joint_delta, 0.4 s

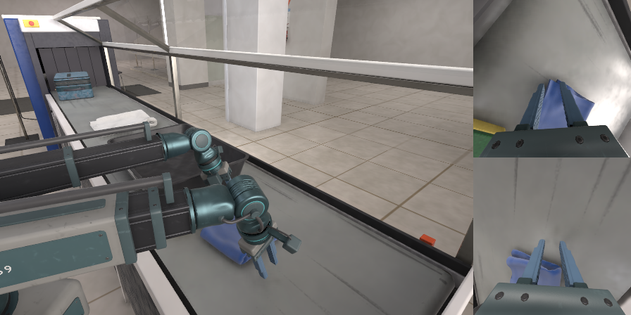R joints 63 25 25 9 -73 -118, 320 -618 38, 26 -20 -94, -77 55 -33, 30. L joints -50 174 175 10 -69 -131, 555 -499 44, 10 -38 -92, -2 -92 39, 32. Torso joints 524. Camera -139 -611 529, 90 13 -42, 13 -99 -1

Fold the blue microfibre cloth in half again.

L505504504517485661500
